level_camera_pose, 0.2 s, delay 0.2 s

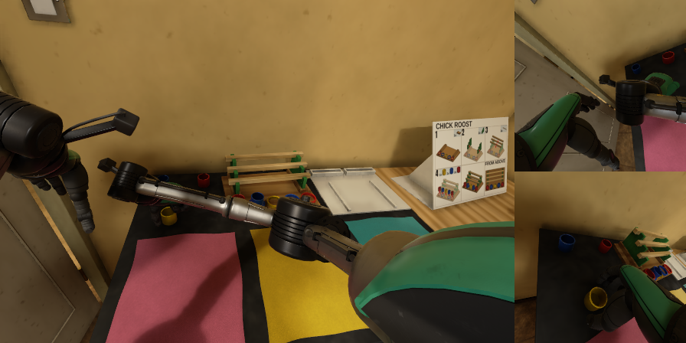R -206 469 454, -12 99 7, 50 0 87, 60, tips 14 9 125, 24 84 125, 7 85 125, -10 40 66, -21 39 60. L -281 295 294, 0 100 0, 61 0 -79, 96, tips 15 12 123, 21 -106 124, 4 -106 125, -13 -107 122, -28 -104 102. Base. Head -38 28. Camera 1302, 5 56 83, 100 -9 0
R448617363488599507550500587060t500500500i500500500m500500500r500500500l500500500 L430574324500600500561500421096t500500500i500500500m500500500r500500500l500500500 B500500500 E500500

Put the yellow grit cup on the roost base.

R448617363488599507550500587049t501506500i500495500m500495500
